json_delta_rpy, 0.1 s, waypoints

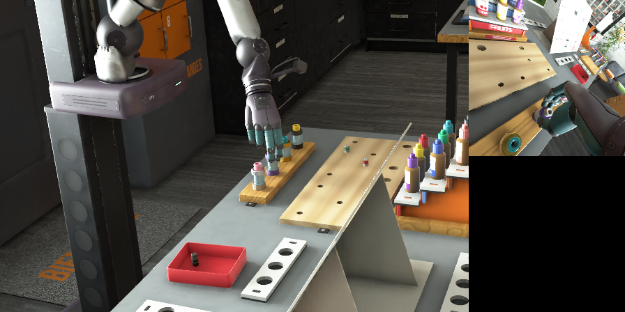R 510 -80 66, 2 1 -100, 56 -83 0, 21, tips 16 26 124, 23 60 124, 6 63 124, -10 41 57, -21 41 52. Base. Camera 1265 -1506 733, -48 79 -38, 87 48 -8

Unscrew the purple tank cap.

{"arm": {"position": {"x": -3.5, "y": -1.0, "z": -0.5}, "rotation": {"roll": 0.3, "pitch": 0.4, "yaw": 25.0}, "grip": 0.06, "thumb": {"thumb_x": -1.2, "thumb_y": 21.3, "thumb_z": -6.0}, "index": {"index_x": 0.0, "index_y": -1.9, "index_z": -0.6}, "middle": {"middle_x": 0.0, "middle_y": -4.0, "middle_z": -1.0}, "ring": {"ring_x": -1.0, "ring_y": 0.9, "ring_z": -0.9}, "little": {"little_x": 0.4, "little_y": -0.1, "little_z": -0.1}}, "base": {"forward": -0.1, "left": -0.2, "turn_left": 0.0}}
